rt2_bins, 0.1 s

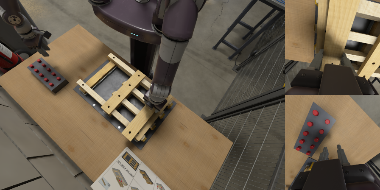R 416 -347 133, 0 0 -100, -83 -56 0, 31. L 409 315 128, 0 1 -100, -20 -98 -1, 57. Base. Camera 616 317 768, -34 -10 -93, -46 88 7

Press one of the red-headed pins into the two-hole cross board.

0 138 120 125 128 127 115 170 123 110 128 128 128 129 127 128 128 128
